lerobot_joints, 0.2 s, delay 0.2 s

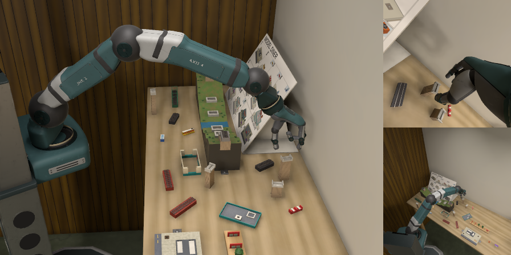R joints 39 43 67 32 -10, 621 -449 125, -6 -9 -99, 86 -52 0, 34, tips 15 13 124, 15 80 125, 6 44 74. Torso joints 581. Base. Camera -202 -1192 867, 46 71 -54, 84 -54 1
{"j1.pos": 39.4, "j2.pos": 43.4, "j3.pos": 67.4, "j4.pos": 31.9, "j5.pos": -10.4, "grip.pos": 35, "thumb_x.pos": 15.2, "thumb_y.pos": 13.3, "thumb_z.pos": 124.3, "index_x.pos": 15.3, "index_y.pos": 80.3, "index_z.pos": 125.4, "middle_x.pos": 6.2, "middle_y.pos": 43.6, "middle_z.pos": 74.4, "t1.pos": 580.6, "forward.pos": 0.0, "left.pos": 0.0, "turn_left.pos": 0.0}

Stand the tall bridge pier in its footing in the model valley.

{"j1.pos": 39.5, "j2.pos": 44.1, "j3.pos": 67.8, "j4.pos": 30.8, "j5.pos": -10.4, "grip.pos": 35, "thumb_x.pos": 15.3, "thumb_y.pos": 14.2, "thumb_z.pos": 124.3, "index_x.pos": 15.3, "index_y.pos": 80.5, "index_z.pos": 125.4, "middle_x.pos": 6.6, "middle_y.pos": 43.4, "middle_z.pos": 74.0, "t1.pos": 580.6, "forward.pos": 0.1, "left.pos": 0.0, "turn_left.pos": 0.0}
